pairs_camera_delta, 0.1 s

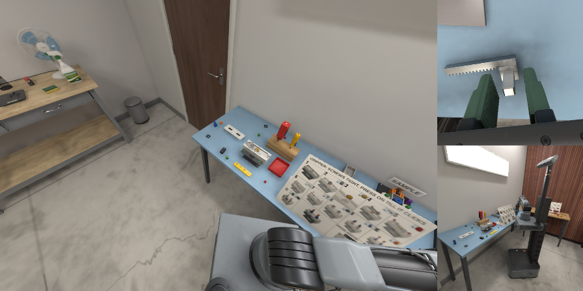R 762 524 547, 0 63 78, 85 41 -33, 32. Base. Camera 1617, 0 -63 -77

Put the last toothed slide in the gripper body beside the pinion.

position x=+3 y=+4 z=+10 rotation rx=+0.0 ry=+0.1 rz=-0.1 | base forward=+0 left=+0 turn_left=+0.0
